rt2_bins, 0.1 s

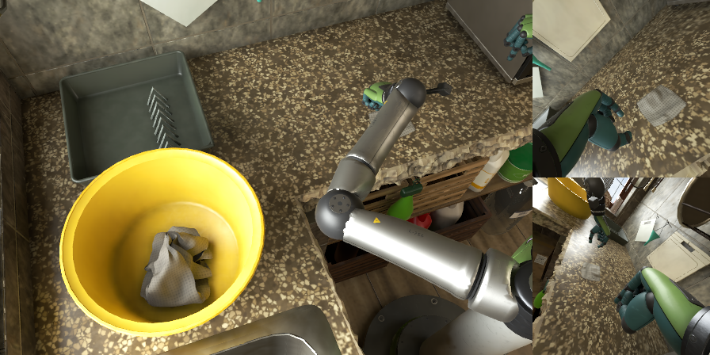R 461 -340 226, 19 18 -97, 68 69 26, 0, tips 22 44 81, 17 47 124, 6 43 74, -10 41 67, -22 39 60. L 580 -13 124, 1 0 -100, -90 43 -1, 19, tips 15 -23 124, 15 -71 126, 7 -44 74, -10 -40 66, -21 -39 59. Camera 148 696 1073, 42 -31 -86, -61 -79 -1

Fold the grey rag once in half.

1 128 128 128 128 128 128 255 128 128 128 128 128 128 128 128 128 128 128 128 128 128 128 128 128 128 128 128 128 206 128 128 128 128 128 128 128 128 128 128 128 128 128 128 128
